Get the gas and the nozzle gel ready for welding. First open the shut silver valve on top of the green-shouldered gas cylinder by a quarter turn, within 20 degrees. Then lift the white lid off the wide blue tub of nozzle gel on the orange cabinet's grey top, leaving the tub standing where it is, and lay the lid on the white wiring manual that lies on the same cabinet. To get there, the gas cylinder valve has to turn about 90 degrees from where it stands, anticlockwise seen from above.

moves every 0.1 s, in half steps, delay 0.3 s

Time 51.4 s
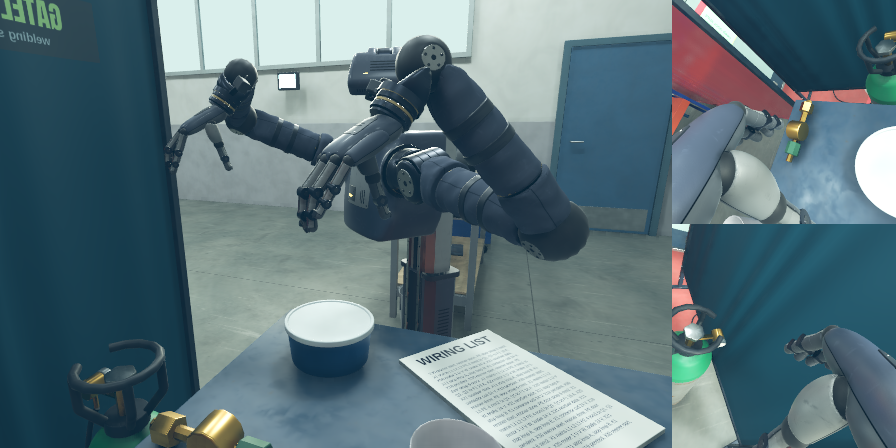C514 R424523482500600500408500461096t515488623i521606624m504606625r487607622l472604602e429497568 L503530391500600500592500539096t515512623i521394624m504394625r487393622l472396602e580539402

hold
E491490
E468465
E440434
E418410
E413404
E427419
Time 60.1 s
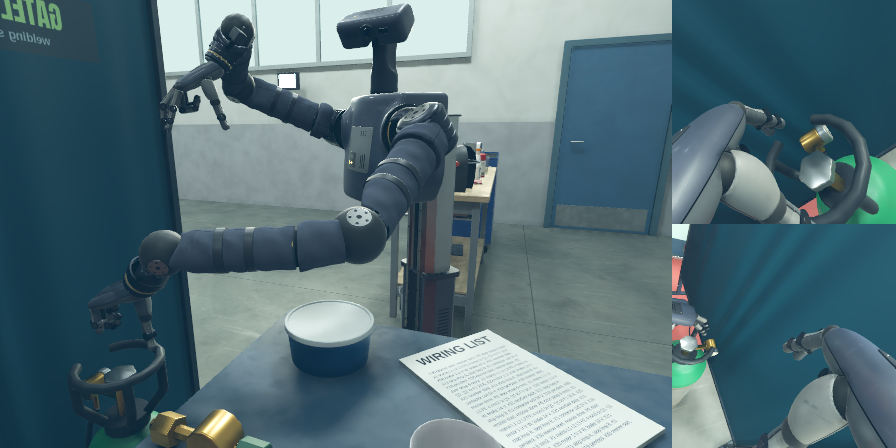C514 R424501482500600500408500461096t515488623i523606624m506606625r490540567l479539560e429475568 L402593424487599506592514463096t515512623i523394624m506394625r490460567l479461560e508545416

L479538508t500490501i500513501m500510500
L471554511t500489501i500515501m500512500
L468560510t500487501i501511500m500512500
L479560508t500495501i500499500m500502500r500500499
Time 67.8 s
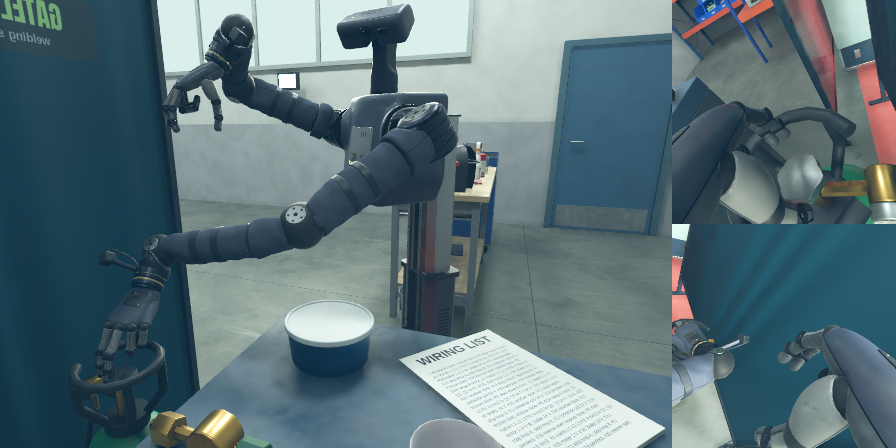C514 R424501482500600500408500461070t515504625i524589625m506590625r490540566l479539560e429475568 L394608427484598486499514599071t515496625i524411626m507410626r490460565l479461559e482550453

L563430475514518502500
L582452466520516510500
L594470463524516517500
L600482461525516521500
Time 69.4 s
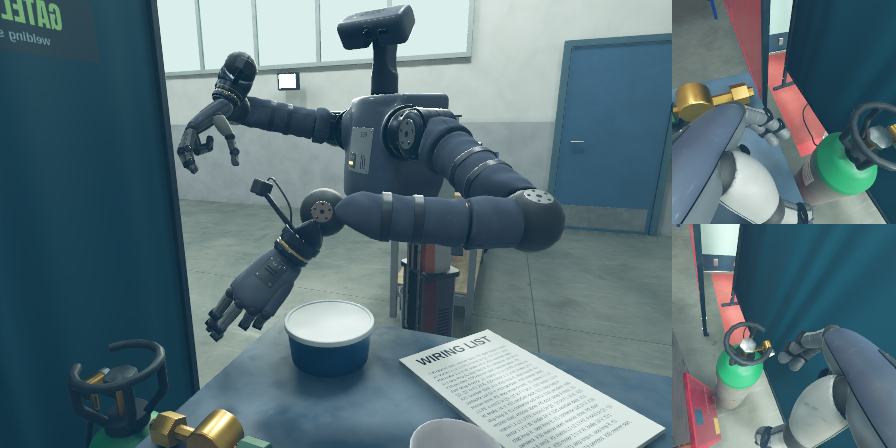C514 R435520471519597483412510454070t515504625i524589625m506590625r490540566l479539560e424490566 L457574406454577544546478586071t515496625i524411626m507410626r490460566l479461560e572536404

R527546479487496489500 L557496479514508512500
R530556474487496485500 L565496478515510514500
R538572463480494480500 L583494472520512518500
R543586457477492477500 L596494466523514523500
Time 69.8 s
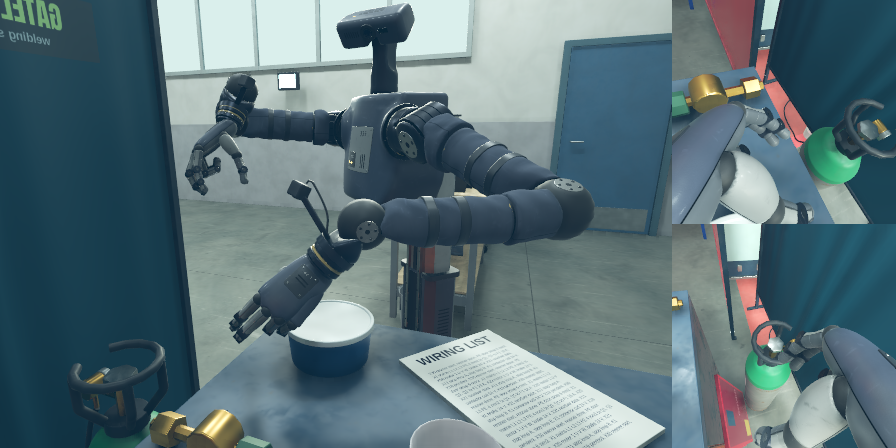C514 R441531465531591474415514450070t515504625i524589625m506590625r490540566l479539560e423499566 L470572401450566556555474580071t515496625i524411626m507410626r490460566l479461560e585533409

R542588455477492475500 L598494465525516524500
R538588453477492475500 L596502469519516526500
R537588452475492476500 L597514475511514529500
R541586454475492476500 L586530486498508528500
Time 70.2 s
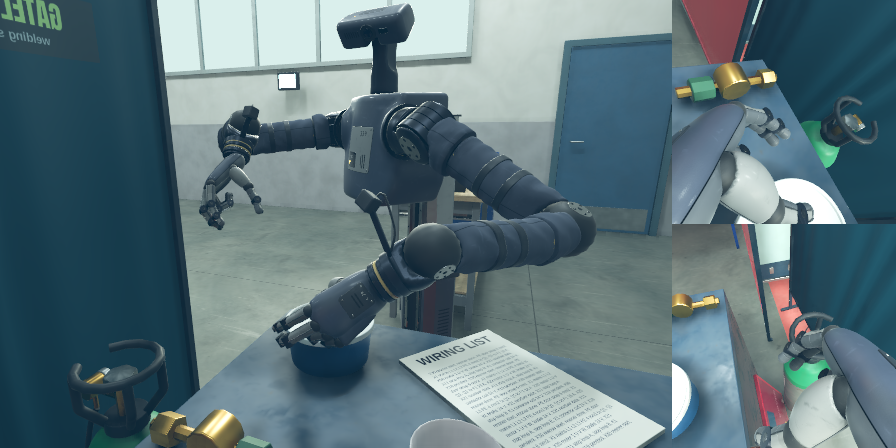C514 R449545457544583465419519444070t515504625i524589625m506590625r490540566l479539560e423514565 L486570396447552567564472572071t515496625i524411626m507410626r490460566l479461560e596545423

R543584454475494476500 L563542499484500526500
R543582454477494477500 L543550511475496523500
R545580456477494477500 L529552516471492518500
R540570464480494480500 L519546513475492513500
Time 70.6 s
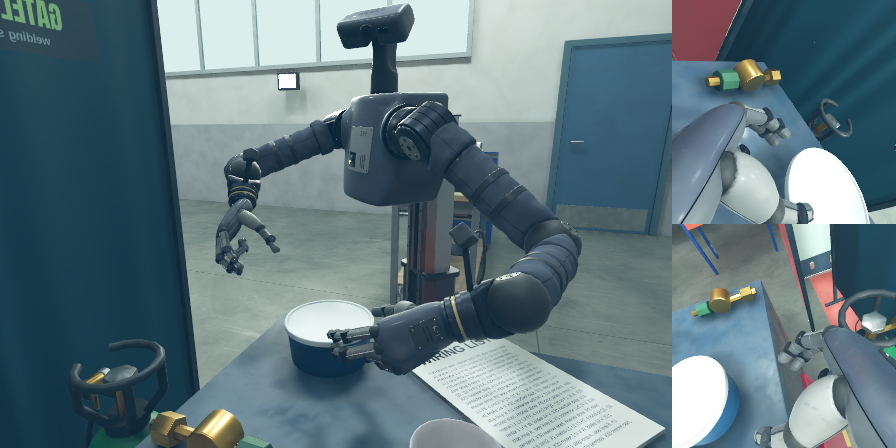C514 R459564446561565455428524435070t515504625i524589625m506590625r490540566l479539560e428535563 L507572391444535575575482564071t515496625i524411626m507410626r490460566l479461560e598556435

R530556474485496486500 L514534510481494511500
R517536483491500491500 L509520506487496507500
R505516494 L504508502
R500504500500500500500
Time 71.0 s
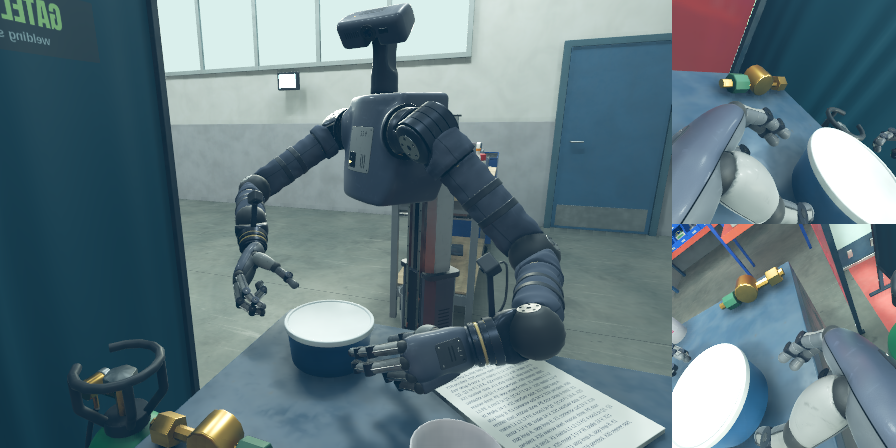C514 R470581436574544450436524427070t515504625i524589625m506590625r490540566l479539560e437550559 L514584393434541563571508569071t515496625i524411626m507410626r490460566l479461560e597566449

hold
hold
R510504493 L493506507t500510500i500490500m500491500
R518510487 L484510516t500511500i500489500m500489500
R521514485 L482512520i500492499
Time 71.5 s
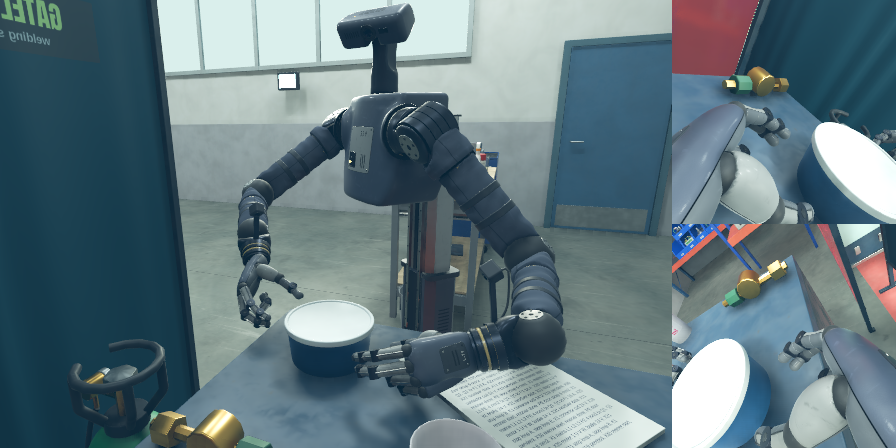C514 R472585435575541449437524426070t515504625i524589625m506590625r490540566l479539560e440553557 L515586394432542561570512570071t515496625i524411626m507410626r490460566l479461560e597568453

R520512483 L482512520500502500500
R520510483 L481510518
R518508484 L483506517
R517504486 L484504516
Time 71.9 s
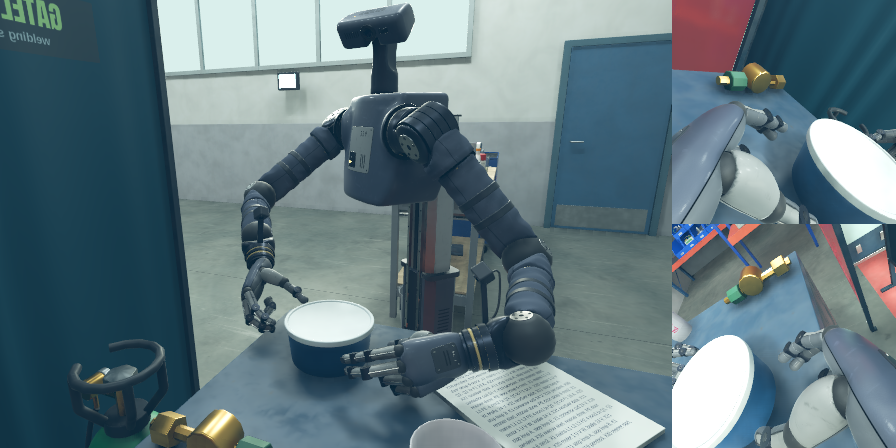C514 R475587432575541449437524426070t515504625i524589625m506590625r490540566l479539560e442555555 L512588396433542561571512570091t515507625i524400626m507400626r490460566l479461560e596569454

R516500488 L485504513
R516500488 L485502513
R515500490 L488500514
R510500493 L491500509
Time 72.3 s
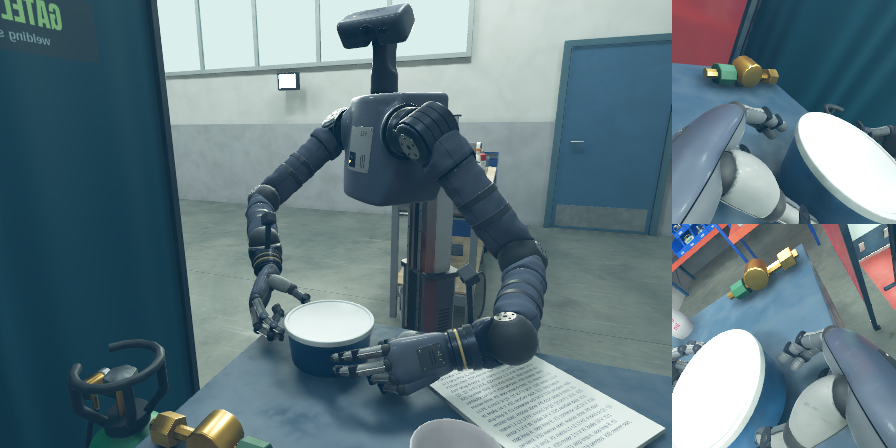C514 R479589429575541449437524426070t515504625i524589625m506590625r490540566l479539560e445557551 L509589400433542561571512569092t515507625i524400625m507399626r490460566l479461560e595571456

R508500497 L495500503
hold
Ri500499500 Lt500499500
hold
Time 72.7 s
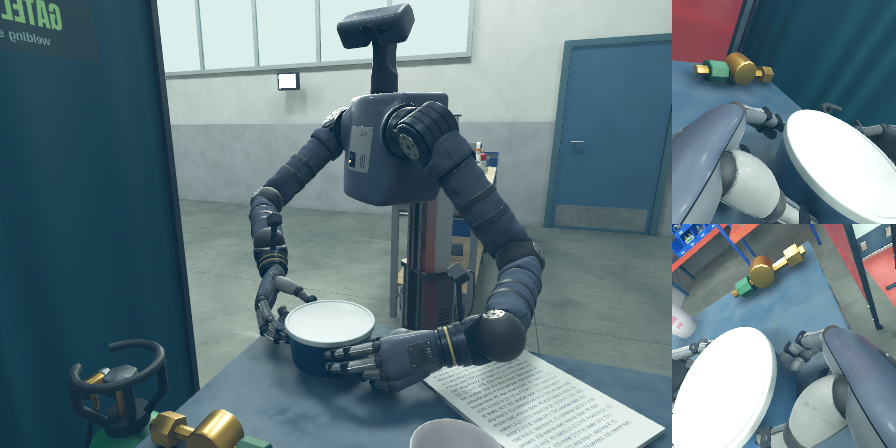C514 R482589427575541449437524427070t515504625i523590625m506590625r490540566l479539560e448558549 L506590402433542561571512569092t515507625i524400625m507399626r490460566l479461560e595571458

Lt500498500
Ri500498501 L497498500
R509500499500496500500 L491498501500496500500
R516498498500494500500i501497501 L487498502500494500500t501497500
R520498498500492500500i501495500 L482500503501494502500t502494501
R523500498500492500500 L479500505500494503500t503491503
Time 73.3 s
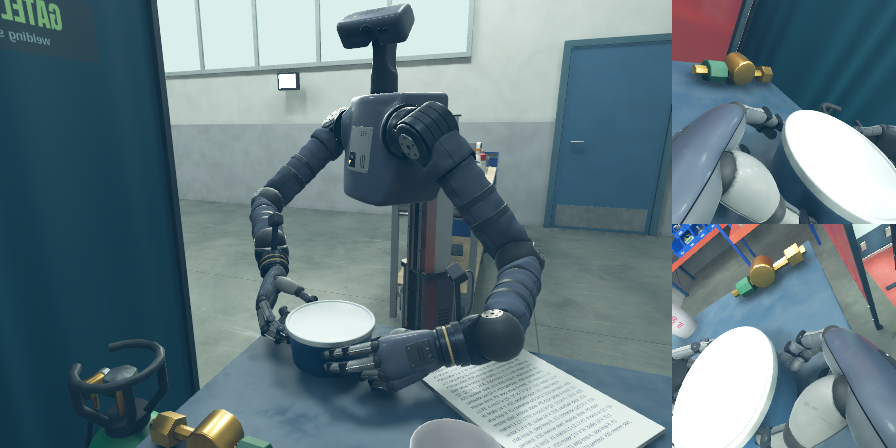C514 R482589427575541449437524427071t515504625i523591625m506590625r490540566l479539560e448558549 L506590403433542561571512569093t515508624i524400625m507399626r490460566l479461560e594572458

R525498497504494495500i500489501m501498500 L482498506496494505500t504489503
R522496497510494490500i500486501m501496500 L487498507493496507500t505485504
R520494498512494489500t500502500i500490502m501497501 L491498504491496509500t505480505
R520494498509494489500t501508500m500495500r500500499l500500499 L491496504493496510500t506478506
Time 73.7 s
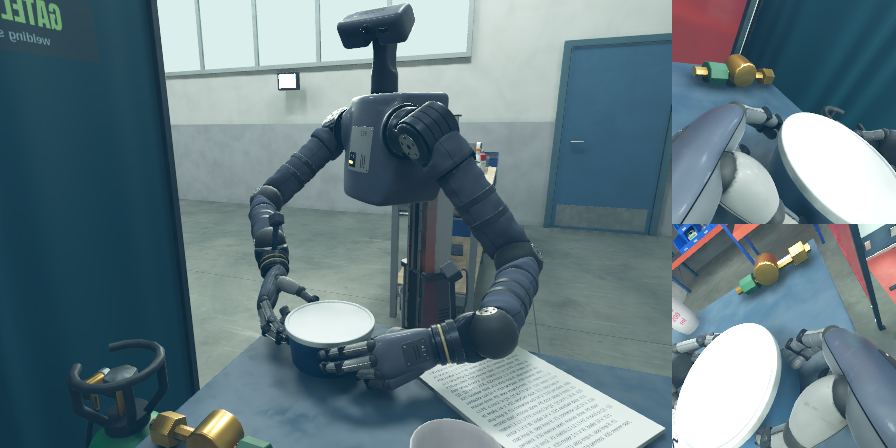C514 R483588427576542450438524425075t515504625i524597625m506592625r490540566l479539560e447557548 L504589402432542560569512571096t512514622i524400625m507399626r490460566l479461560e594572458

R520494498511494487500i499492501r500500497l500501498 L490496507493494510500t505476506
R520494498512494486500 L490496507491494511500t505474506
R520494498513494488500l501501498 L492494506489496513500t504472506i502501501
R519494496513494488500r500501498 L492494506489496513500t503480506i501503501m500501500
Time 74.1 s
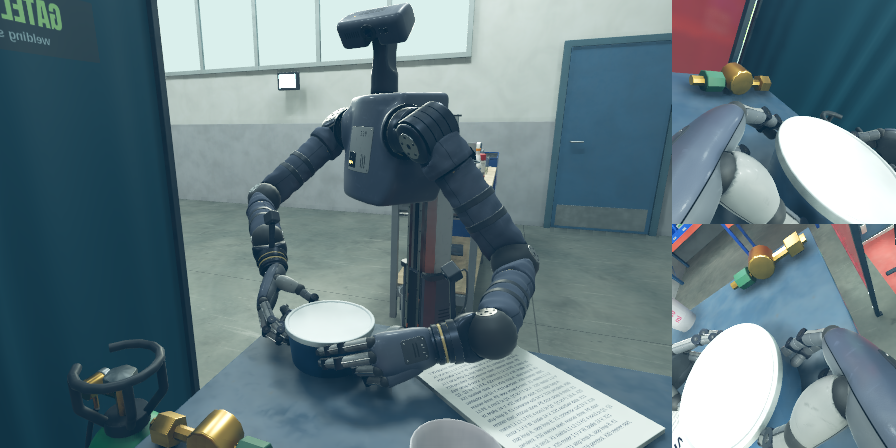C514 R483588426578541453439532427076t512506624i525598624m506595625r490540566l478539559e446554546 L503589403430542557569519570096t514517621i523399625m507399626r490460566l479461560e592574460

R519496496514494485500 L492494506491496511500t501485505i500507502m500503500r500500499l500500499
R519496496514494485500t506503501l500500499 L492496506491496511500t500487504r500500498l500500498
Rr500500499l500500499 L492498506494496509500i501506501r500500497e493510515
R522496497l500500499 Lt501485505i500504500l500499498
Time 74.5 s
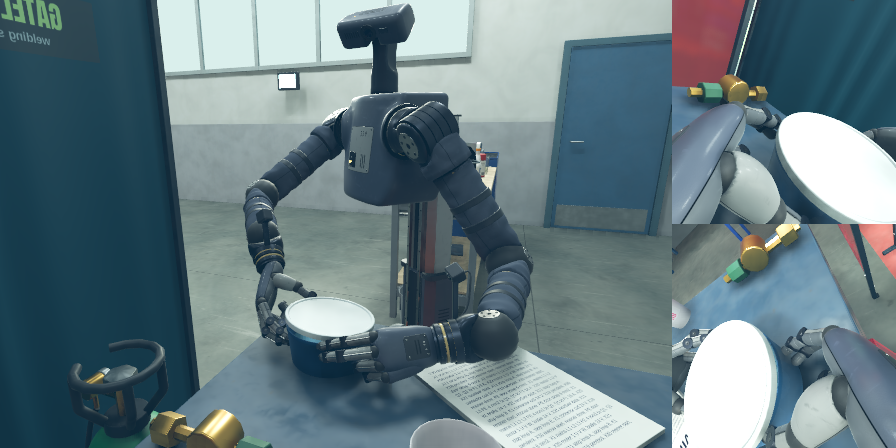C514 R483586426581539457442542430074t509508624i525599624m506597625r490541563l479540557e445551544 L503587403427542554567528569096t515517621i523398625m507400626r490460566l479461560e591575463

Rr500500499 Lt502483506i500501500r500499498
Lt501485505i500502500
R518498497 L493504505
R502498503501506494500 L509502499500502503500l500500499
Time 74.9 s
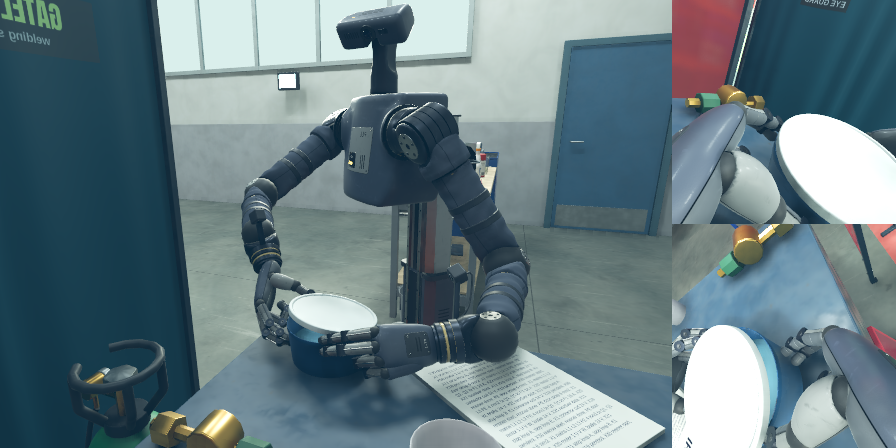C514 R483586426583538459444549433074t508507624i525598624m507597624r490541561l479540556e445550542 L503586403425541552566533568096t514520620i524403626m507402626r490460563l479461557e590576463

R485498510502518496500 L525502494500508503500
R485500513502528496500t505505500i499493501m500495500 L523502494500508503500t501487505i499503501m500503500r500500499
R493500515500534497500i500495501m500496501 L512502496501506502500t501492502i499504500m500504500
R502500516502536499500t500493499i500499500m500500501r500500502l500500503 L508500497500504500500t500501499i499495499m500497499r500500502l500500502
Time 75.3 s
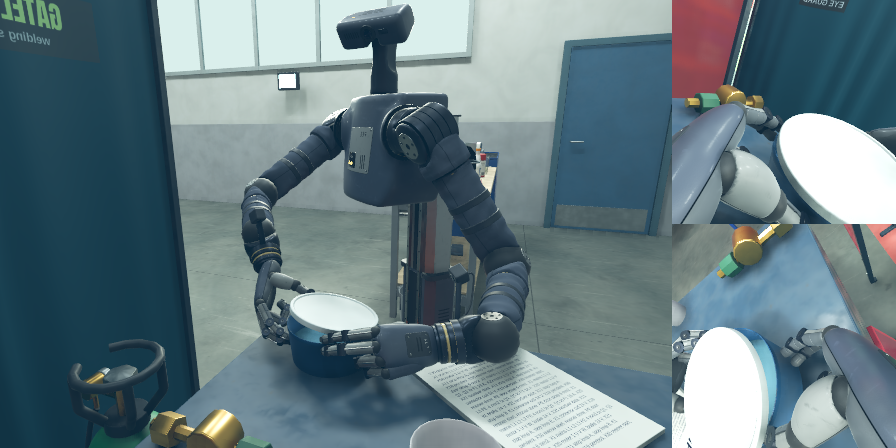C514 R483586426583538459444549433074t509507624i525597624m506596625r490541561l479540555e445550543 L504586403426540553566533567096t514518620i524403626m507402626r490459562l479460557e590576463

R502500516500534500500t500492500i500501500m500501500 L509500496500504500500i499493499m500495500r500500502
R504500512500528500500l500500502 L508502494500504500500i499493499m500495500r500500502
R503504508500522500500t500498500r500500502l500500501 L505504494500504500500m500499500r500500502l500500502
R500506507l500499501 L501506494t500501500i500501500
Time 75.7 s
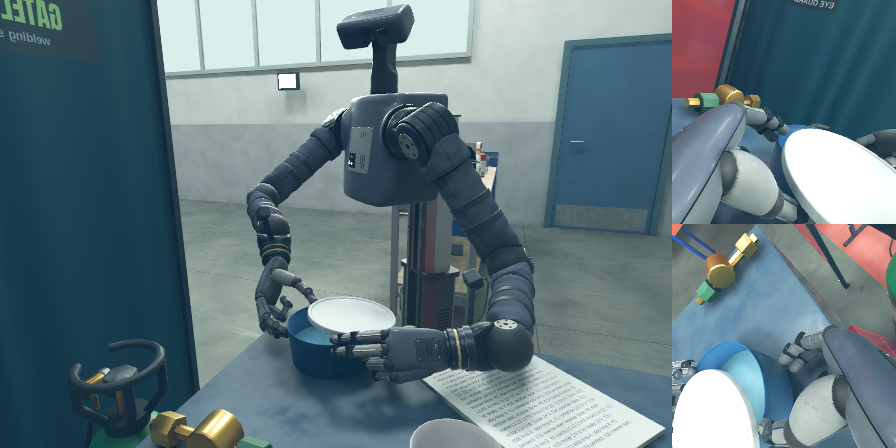C514 R481586429570537439430551450061t515511624i524587626m506587626r490541561l479540556e446556549 L508586402429540558570534563084t515502626i524404626m506403625r490459562l478460556e591575460

R497508510499504498500r500500502 L500506493i500502501
R495508511 L500508490r500501501l501501501
R495508513500500500500r500499501l501500501 L501508487
R492508520 L500506480
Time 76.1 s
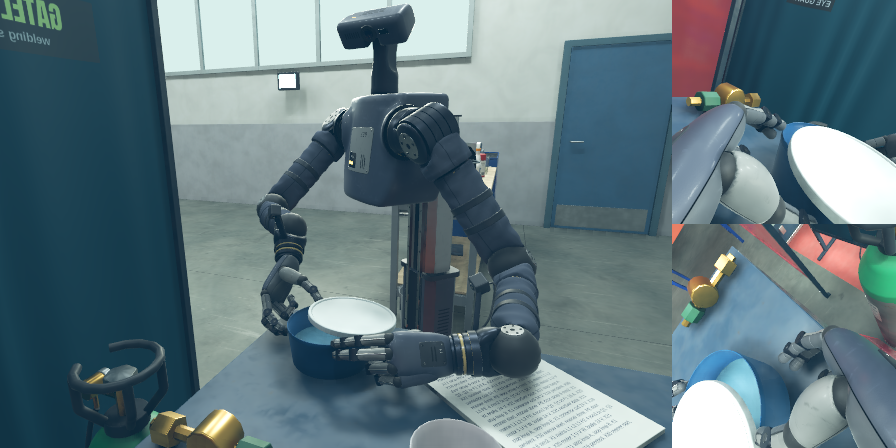C514 R481587431559537428423551462069t515504624i523589625m506589625r490541564l478540559e451563552 L509587401430539559571534561093t515506624i523398625m506399625r490459565l478460559e590575458

R492504523 L501506474
R494502516 L500502483
hold
hold
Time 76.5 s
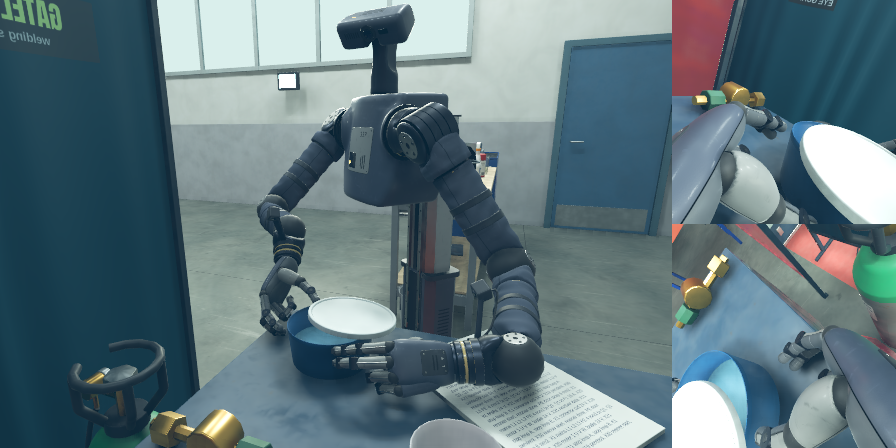C514 R479588434559537428422551462069t515504624i523589625m506589625r490540566l479539560e450565556 L509589397430540560571534561092t515507624i523399626m506399625r490460566l479461560e589575455

hold
R484488512500496500500 L513494498492500503500t500491500i500507500m500509500
R466478524500492500500 L527484496483498504500t500487500i500511500m500512500
R451468535500490500500 L538476495476496505500t500488500i500510499m500512500
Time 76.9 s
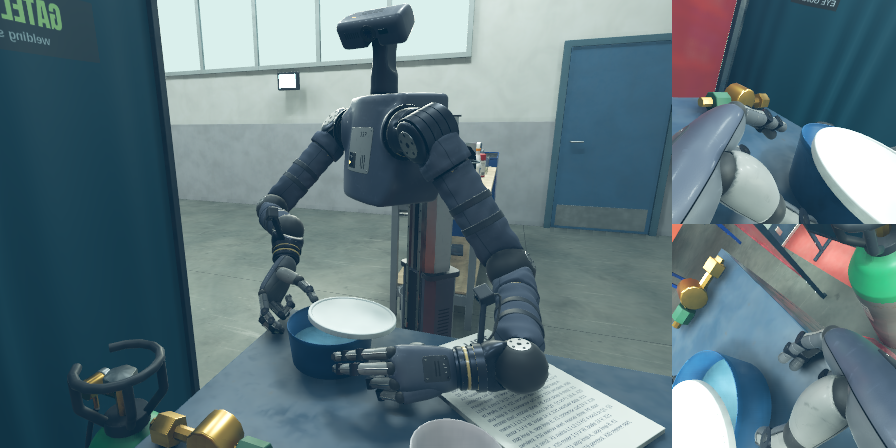C514 R478589436559536428423551462069t515504624i523589625m506589625r490540566l479539560e450565558 L509589395430540559571534561092t515507624i523399626m506399625r490460566l479461560e588575453

R440460540500486500500 L545472495470496506500t500489500i501509499m500512500
R433450538500482500500 L549474497467498509500t500487500i501510500m500512500
R432448532500480500500 L551478503467498509500t500488500i500512500m500512500
R433448523500482500500 L545482515467496509500t500490500i500512500m500505500
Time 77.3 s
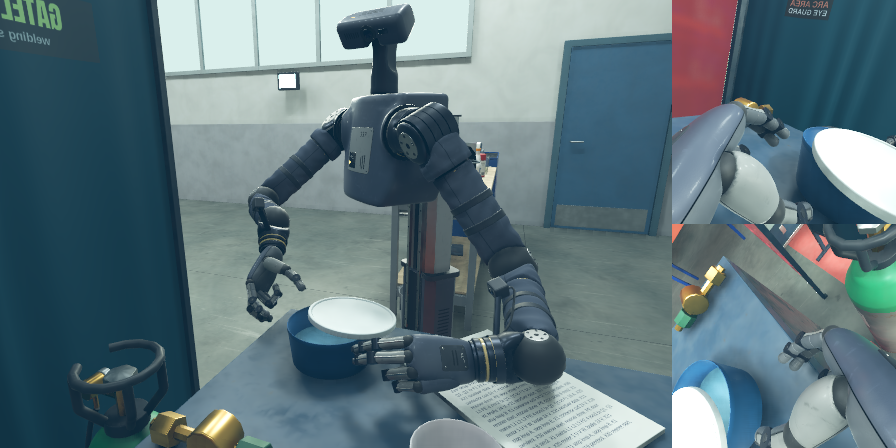C514 R472584440562537431424551459069t515504624i523589625m506589625r490540566l479539560e443560562 L515587394428544554569543558070t515495624i523410626m506411625r490460566l479461560e590574455

R438450517500484500500 L540488528467496509500t500498500i500505500m500505500
R452460512500486500500 L540494538468496510500t500498500i500504500m500504500e508504553
R466472507500488500500 L537496542468496510500t500498500m500502500l500500499
R482484506 L536498543467498509500t501488498i499507499m500505499r500499498l500500498
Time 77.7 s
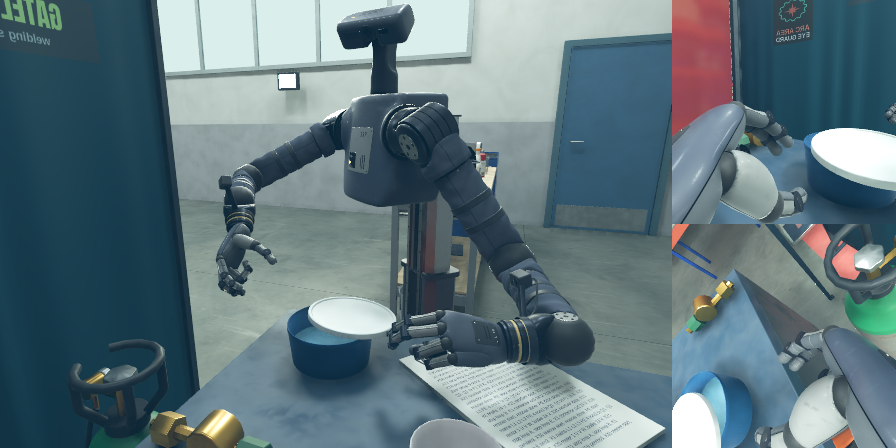C514 R456572448572537441431551448069t515504624i523589625m506589625r490540566l479539560e431543570 L526581395423552537564563544041t515481625i524425625m506424625r490460566l479461560e592574461

L529500543467498509500t500497500i500502500m500502500r500499500l500499500
L514504547467496509500t500502500i500499500m500500501r500500501l500500501
L500506552467496509500m500498501l500500501
L494506551470498509500t500503500
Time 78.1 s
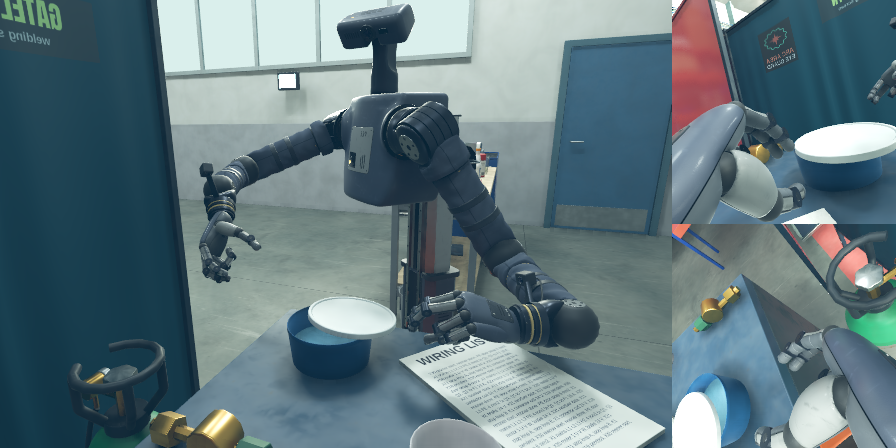C514 R450566450576537446435551443069t515504624i523589625m506589625r490540566l479539560e427537571 L534581404419555520558576528030t515474624i523430625m506429625r490460565l479461559e593576474

L491506546471498508500
L490504534477498506500e486502539
L493504525485498506500
L497502512492500503500e500496514
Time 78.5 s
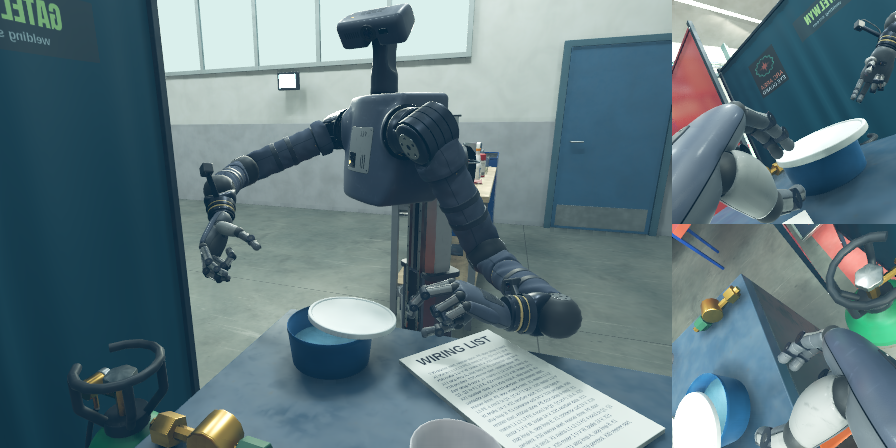C514 R450567450576537446435551443069t515504624i523589625m506589625r490540566l479539560e427537571 L535582413415553506553584512036t515479624i524428625m506428626r490460566l479461560e588578487

L500500503
hold
hold
L486500500500500500500e509496499
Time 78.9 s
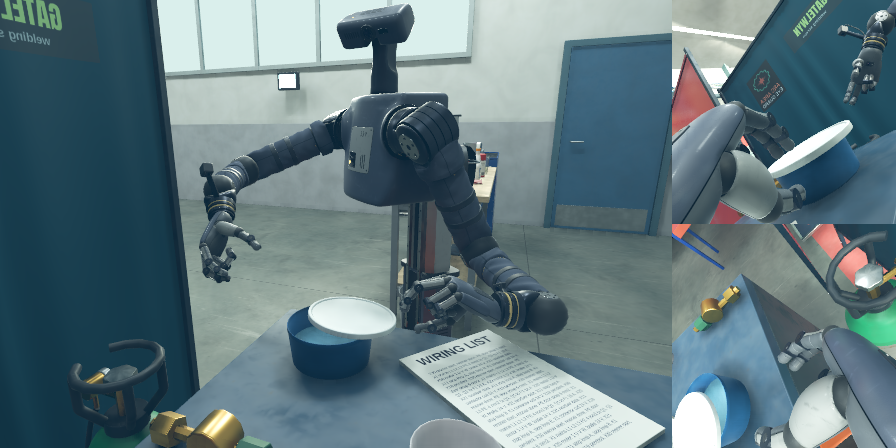C514 R450566450576537446435551443069t515504624i523589625m506589625r490540566l479539560e427537571 L533582418413550498550587501036t515479624i524427625m506428626r490460566l479461560e586578494

R500500500 L468502500e516492498
L464500501e519490496
L466500500e518492494
L470500499
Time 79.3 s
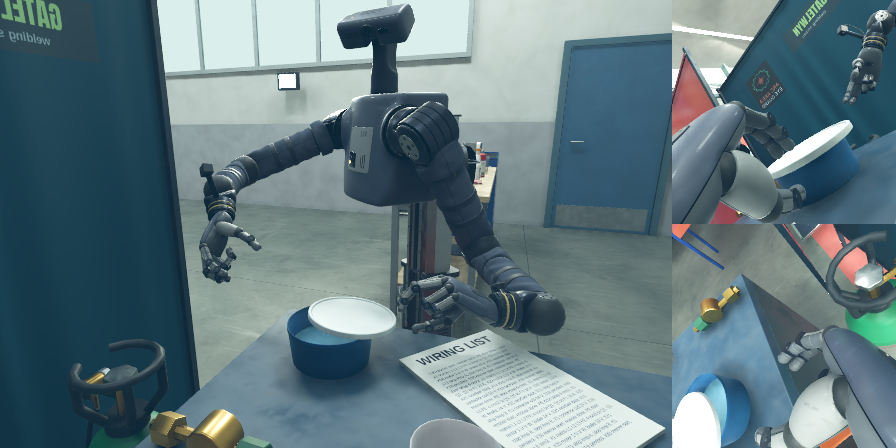C514 R450567450576537446435551443069t515504624i523589625m506589625r490540566l479539560e427537571 L531583418413550498550587501036t515479624i524427625m506428626r490460566l479461560e587578493

L473500500
L482498498
hold
hold
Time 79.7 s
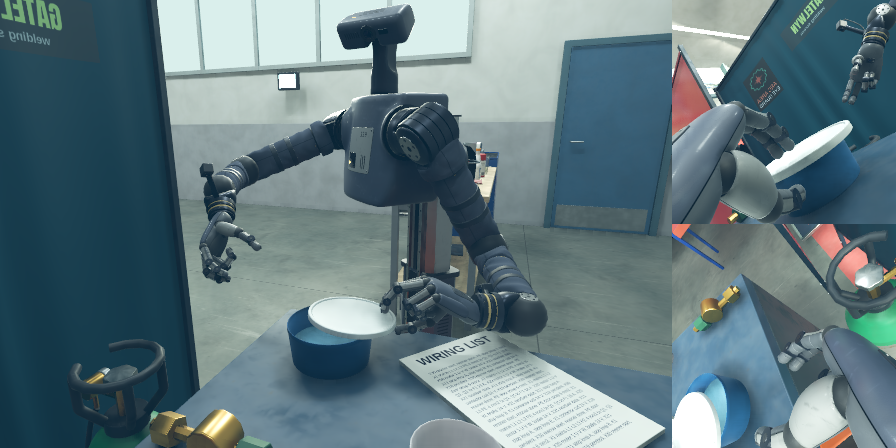C514 R450567450576537446435551443069t515504624i523589625m506589625r490540566l479539560e427537571 L523583418413550498550587501036t515479624i524427625m506428626r490460566l479461560e590576492

hold
R500500500
Lt500496500i500504500m500505499
Lt500495500m500506499
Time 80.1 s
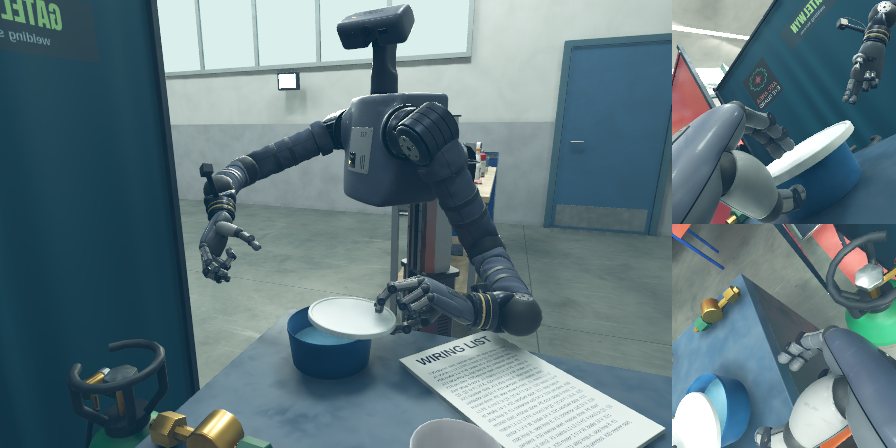C514 R450567450576537446435551443069t515504624i523589625m506589625r490540566l479539560e427537571 L522582418413550498550587501036t515479624i524427625m506428626r490460566l479461560e589577492

Li500505500m500506500
Lt500496500i500504500m500505500
Lt500497500i500504500m500505500
Lt500496500i500505500m500505500
Lt500496500i500505500m500505500
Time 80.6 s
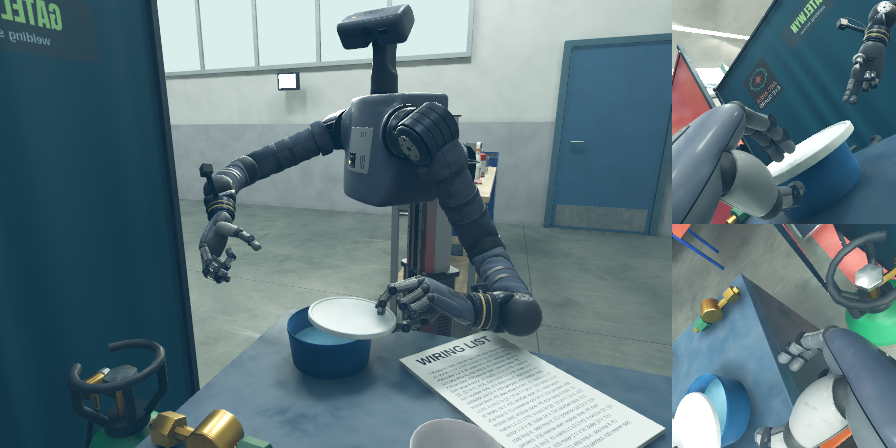C514 R450567450576537446435551443069t515504624i523589625m506589625r490540566l479539560e427537571 L522583418413550498550587501027t515474624i524431625m506433625r490460566l479461560e589577492

Lt500496500i500505500m500505500
Lt500499500i500505500m500501500
Lt500501500i500505500
Li500505500m500500499
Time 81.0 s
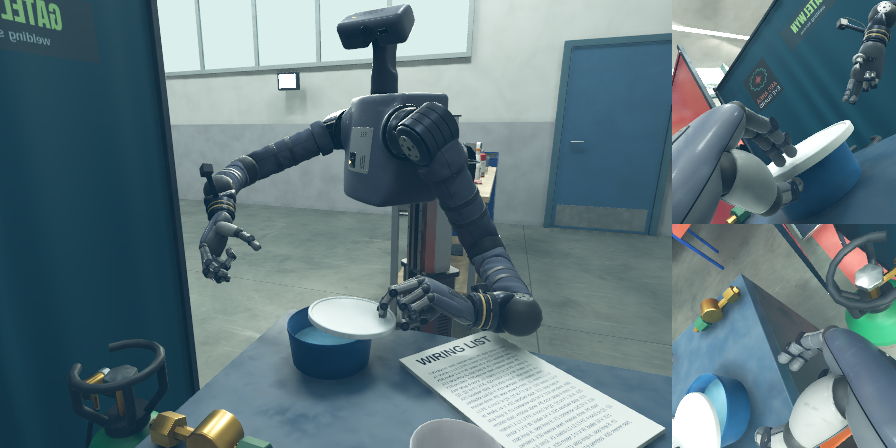C514 R450567450576537446435551443069t515504624i523589625m506589625r490540566l479539560e427537571 L522583418413550498550587501017t515470624i524437625m506439625r490460566l479461560e589577492

L498496501t500494499i500502499m500504499r500500499
L500488503t501484496i499504498m499507497r500500497l500500498
L501474502t502477493i498507497m499510496l501500497
L501456502i498509496m499511495r500500497
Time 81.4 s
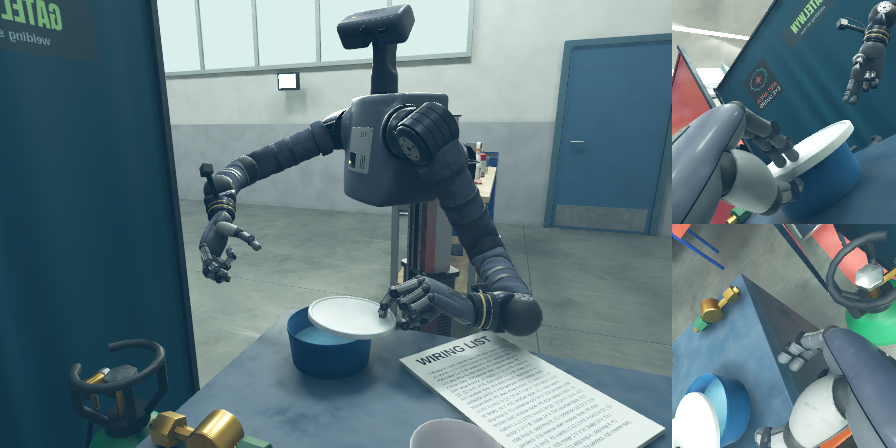C514 R450567450576537446435551443069t515504624i523589625m506589625r490540566l479539560e427537571 L522582418413550498550587501016t515472625i524442626m506440625r490460566l479461560e589577492

L503438500499500506500i498511496m500512495r500500497l501499497
L504428499499500513500i498512496r500500497e509494496
L506420498500500520500t500489496m500507497r500500497l500500498
L507416500500500524500t500488496i499510497r500500497l500500498
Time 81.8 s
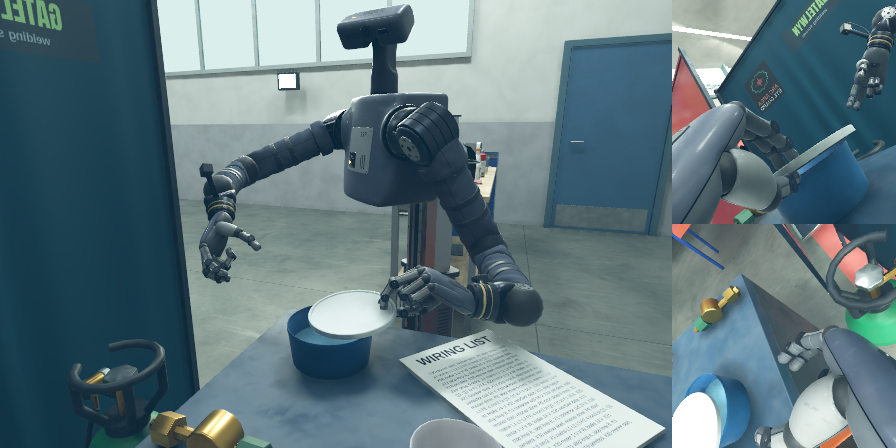C514 R450567450576537446435551443069t515504624i523589625m506589625r490540566l479539560e427537571 L522577418413550498550587501005t516463623i523442625m506443625r490460563l479461557e590576492

L504428499501500522500
L502448499499500516500t500487495m499507497r500499497l500499498
L500474500499500508500
hold
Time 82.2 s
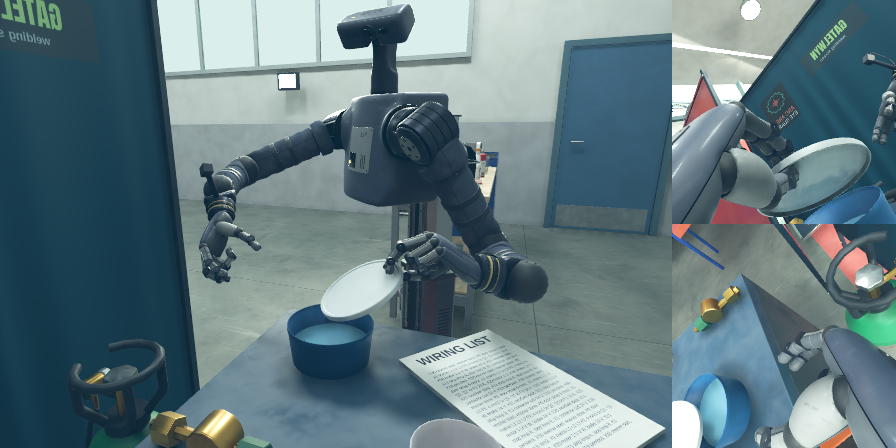C514 R450567450576537446435551443069t515504624i523589625m506589625r490540566l479539560e427537571 L523559418407538498538593501000t516460622i523446624m506447623r490460560l479460554e591576491

L500500500501500502500t500486495i497509496m499509496r500499499l500499499
hold
L503500498
L519504489500496500500i498510496m500508496r499499499l500499499
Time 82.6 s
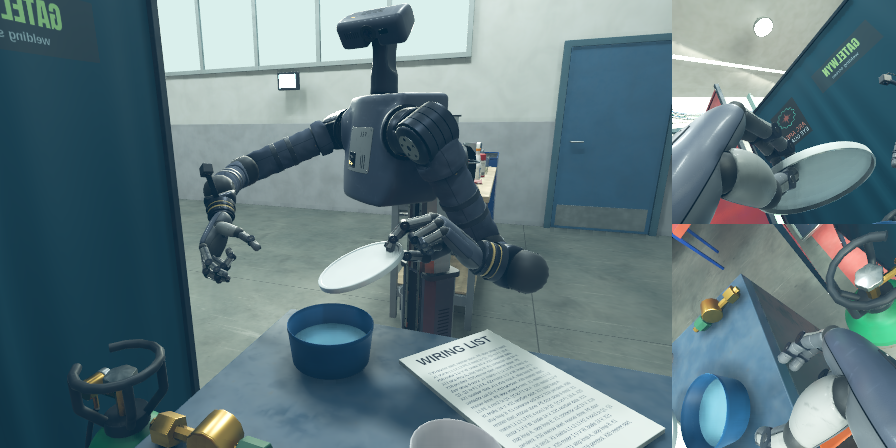C514 R450567450576537446435551443069t515504624i523589625m506589625r490540566l479539560e427537571 L523552418405531498531595500000t516460622i524447625m506447624r490459557l479459552e589577491

L539510479500490500500
L558518471502486499500e516488506
L573522465500484497500
L580522460499482498500
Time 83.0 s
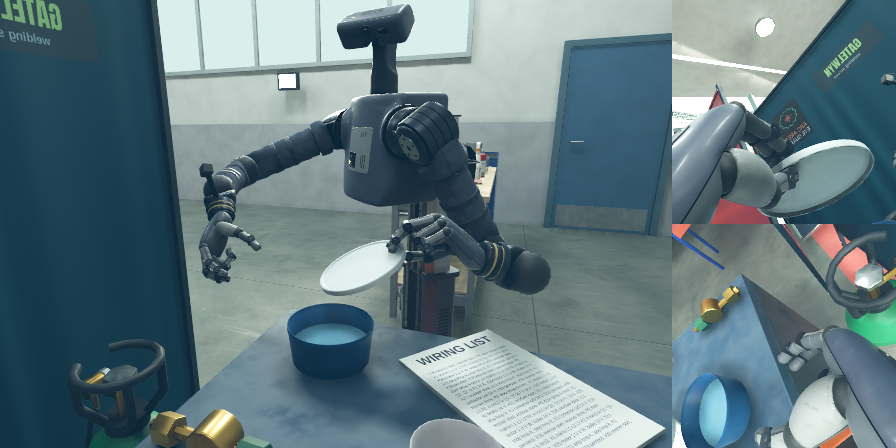C514 R450567450576537446435551443069t515504624i523589625m506589625r490540566l479539560e427537571 L525552417405531497531595501000t515460623i523447625m505447624r490458556l478458551e590577490

L581520459499480498500
L580522457500480497500
L582526456500480497500
L582526456502480499500e518490484
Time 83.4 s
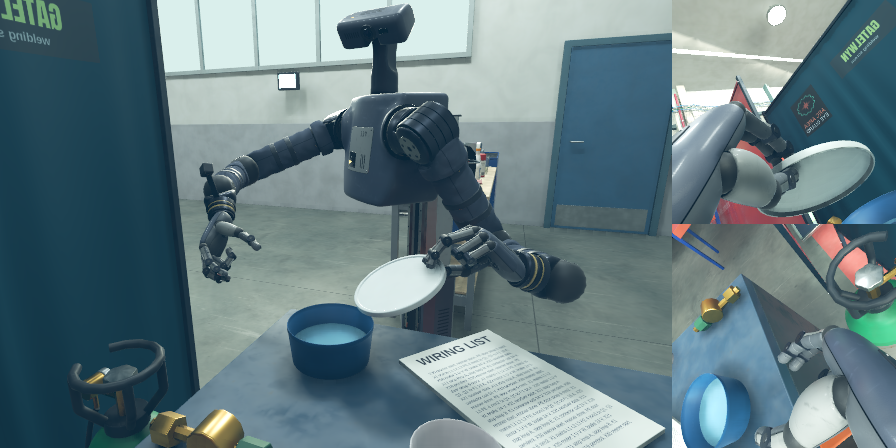C514 R450567450576537446435551443069t515504624i523589625m506589625r490540566l479539560e427537571 L540556409406532485531595505000t515460623i522447625m506447624r490458556l478458551e593575491

L581526459502480499500
L574530462500482497500
L560538467499484496500t499486495r500499500
L538544478501490494500
